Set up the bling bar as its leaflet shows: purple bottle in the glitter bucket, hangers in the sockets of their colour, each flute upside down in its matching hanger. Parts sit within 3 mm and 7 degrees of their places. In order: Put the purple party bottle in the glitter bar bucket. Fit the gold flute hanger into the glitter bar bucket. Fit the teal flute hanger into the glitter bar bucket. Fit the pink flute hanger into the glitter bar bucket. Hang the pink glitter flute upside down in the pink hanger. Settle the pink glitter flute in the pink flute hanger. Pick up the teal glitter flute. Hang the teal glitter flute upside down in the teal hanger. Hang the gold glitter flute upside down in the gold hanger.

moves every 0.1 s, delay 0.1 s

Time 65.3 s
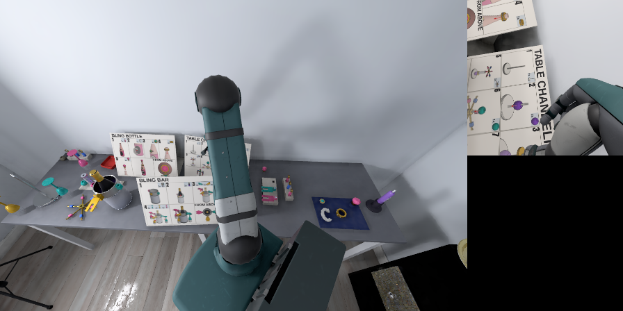C549 R480671418526595518447499585020t515522624i515572625m507543574e495549336 E448549

R570507493500513499500
R570508488500513499500
R569509484500514499500
R568511482500514499500
R567514481500514499500
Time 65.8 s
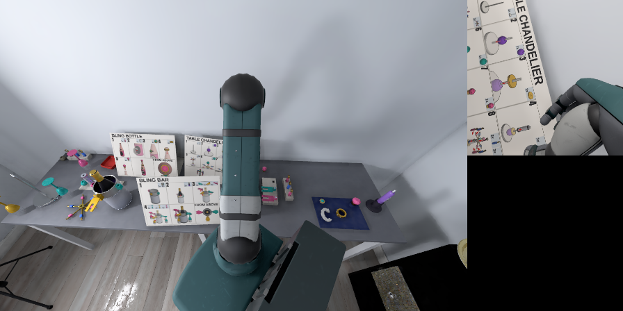C549 R514675413530595511469499595020t515522624i515572625m507543574e509549337 E448549

R565522482500513498500
R562530484500512498500
R558538489500512499500
R554543492500511499500
R549547490500510499500
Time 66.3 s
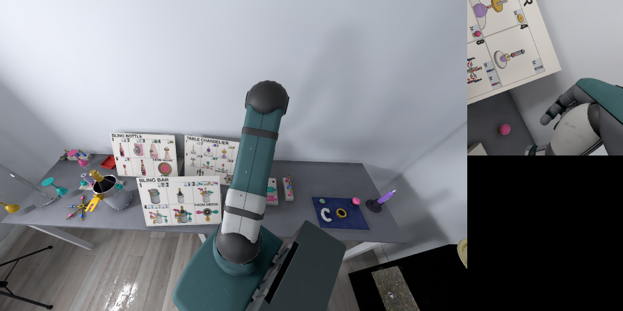C549 R544690405533594504491499600020t515522624i515572625m507543574e524559344 E448549

R544548487500509499500
R535547483500507499500
R527545480500506499500
R517540478500505499500
R510534478500503499500
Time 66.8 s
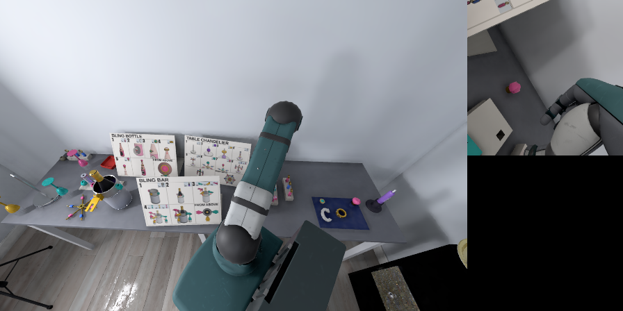C549 R562713397534594499505500600020t515522624i515572625m507543574e538578351 E448549

R505526480500502499500
R501520484
R500511491500501500500
R500505496
hold
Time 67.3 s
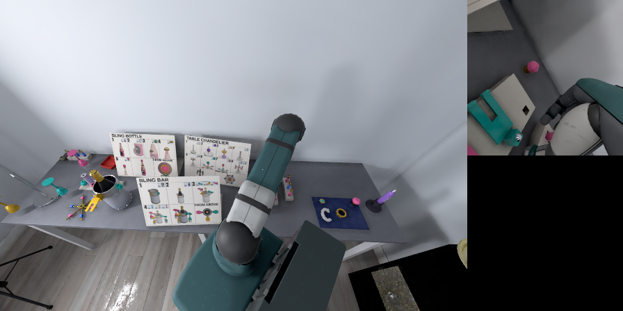C549 R564724389535594498508500600020t515522624i515572625m507543574e542585353 E448549

R500500500
R500501500
R500507500
R500514500
R500518500
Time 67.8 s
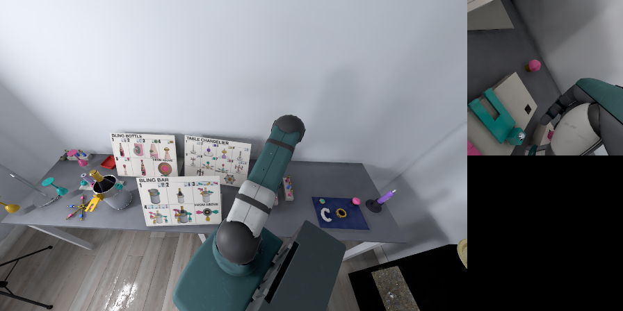C549 R564727389535594497508500600020t515522624i515572625m507543574e543588354 E448549

R500517500
R499514500
R499511501
R499506501
hold
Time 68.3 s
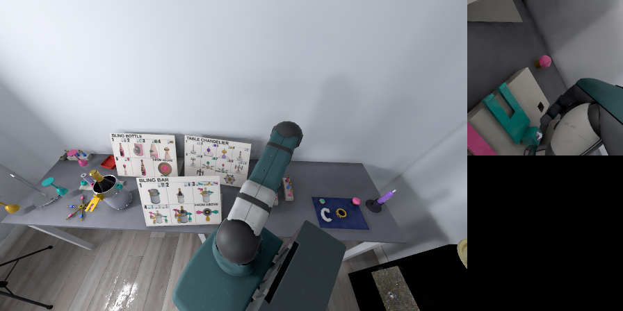C549 R564733390534594497508500600020t515522624i515572625m507543574e543595355 E448549

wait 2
R500500500t500506500i500495500
R500501500
Ri500495500
R500501500t500504500i500494500
R501502500t500504500
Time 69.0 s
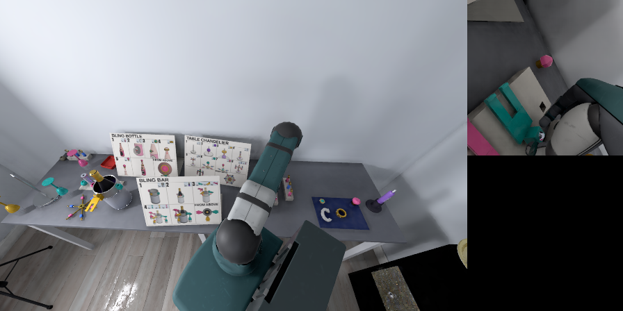C549 R564733390534594498508500600012t515528624i515567625m507543574e543595356 E448549

Rt500504500i501494500
Rt500504500i501494500
Rt500499500i501494500
Rt500503499i500496499
Rt501511497i501490496m500500498
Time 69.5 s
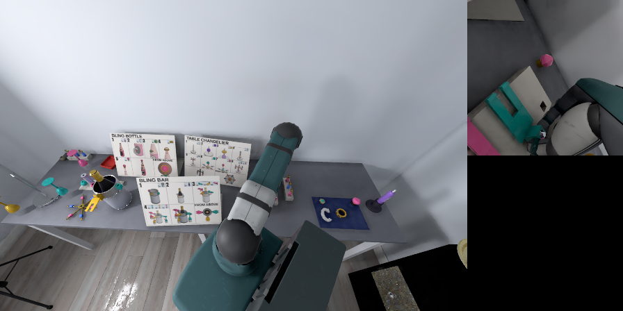C549 R564734390535594498508500600007t515530625i516560626m507543574e544595356 E448549

Rt502519494i503485494m500500497
Rt502520493i503484493m500500497
Ri503483494m500500497
Rt502518494m500500497
Ri503482493m500500497
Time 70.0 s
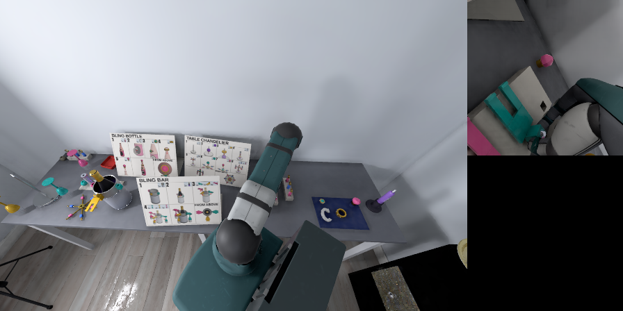C549 R564734390535594498508500600004t515533624i516560625m507543570e543595356 E448549

R500501499m500500497
hold
Rm500500497
R499500500
Rm500500497
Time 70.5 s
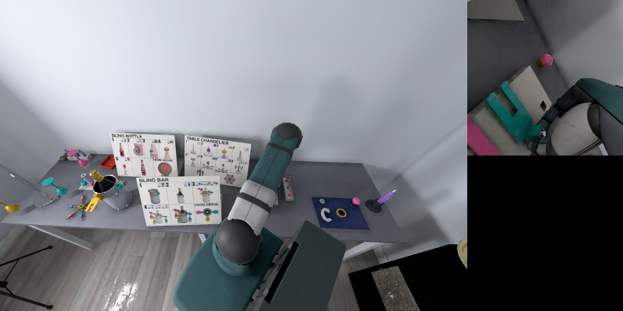C549 R564734389535594498508499600004t515532624i517559625m507544566e544596356 E448549

R499493500
R499480500
R500468500500501501500m500501499
R500461499499503504500
R500463499499507507500
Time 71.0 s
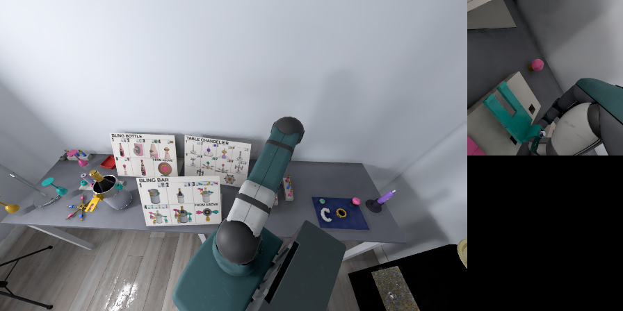C549 R563723389533594497510500600005t515532624i517559625m507544563e542584353 E448549

R500471499499511510500
R500477498498514513500
R500477498498517515500
R499476498498519515500
R499476497498520515500
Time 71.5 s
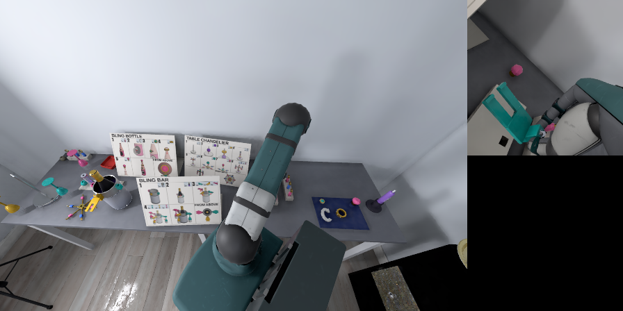C549 R562710388509599489534507594005t515532624i517559625m507544563e539570346 E448549

R500476497497520515500
R500476498496520514500
R500476498496521514500
R500476497496521513500
R500476497496521512500t503518494m500501499
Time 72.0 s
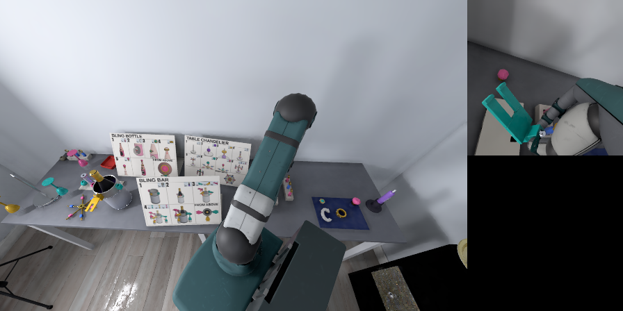C549 R561697387479597486562524575005t515532624i517559625m507544563e537560338 E448549

R500476497496521512500
R499477497495522511500
R499477497495522511500
R499477497495522510500
R499477497494522509500
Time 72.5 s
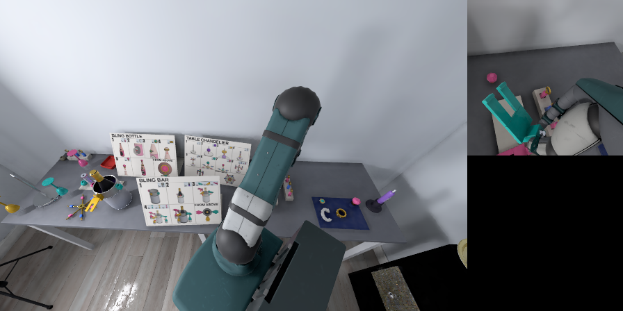C549 R559685385456590492579543544005t516532624i517559625m507545562e534553332 E448549

R499476497493522509500
R498476496493522509500
R498475495493522508500
R498475495492522507500
R498475496492523507500
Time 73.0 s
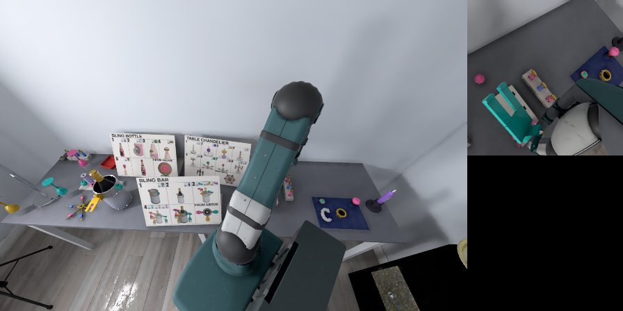C549 R558672384442582502582558505005t516532624i517559625m507545562e532548327 E448549

R497475496491523506500
R497475496491522505500
R496475496491522504500
R496476496490521504500
R497476496490520503500
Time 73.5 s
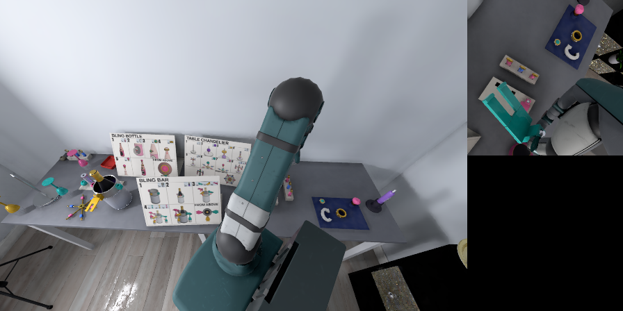C549 R556659382439578514570562465005t516532624i517559625m507545562e529544324 E448549

R497478496490518502500
R498481497491516502500
R498484498492514501500
R498486498494511501500
R499490498496507500500t504518494
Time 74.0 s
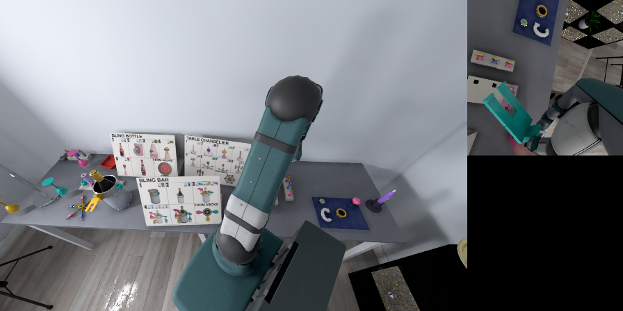C549 R555650381442579520555556438005t516532624i517559625m507545562e527543322 E448549

R500495499498503500500
hold
hold
hold
hold
B498500503
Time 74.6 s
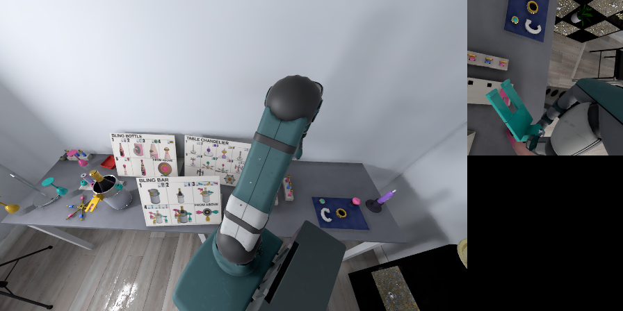C549 R555649380442579520553555436005t518532624i517559625m507545562e527543322 E448549

B492500513
B484500528
R500500499t501518494 B475499542
B468499552
B463498560
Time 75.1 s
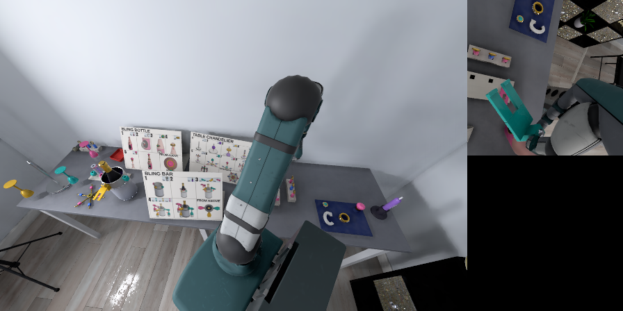C549 R555649380442579520553555436005t518532624i517559625m507545562e528543321 E448549

R500500500 B460498567
B458498571
B458498571
B461498568
B466499561
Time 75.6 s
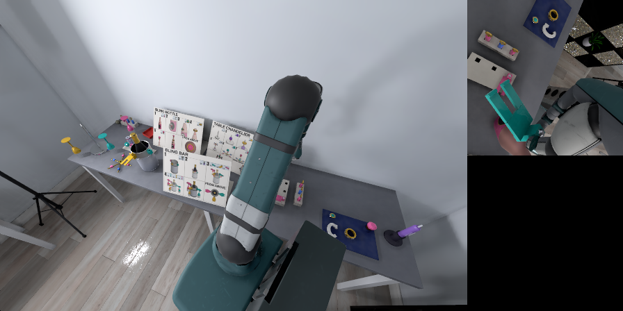C549 R554649381442579520553555436005t518532624i517559625m507545562e527543321 E448549

B472499549
B480500536
R500500500 B489500521
R500500500 B498500511
R500500500 B507500515
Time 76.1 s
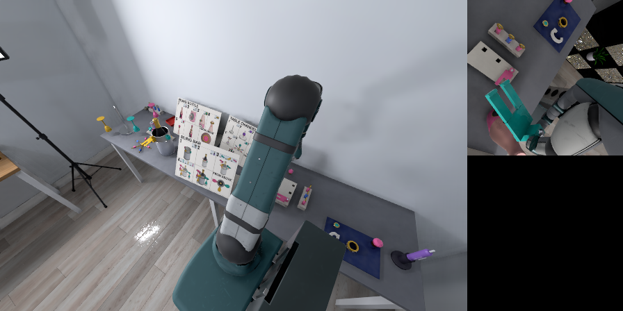C549 R554649381442579520553555436005t518532624i517559625m507545562e527543323 E448549

Rt500518494 B517501528
R498500501 B526501544
B534502556
B540503567
B545504575
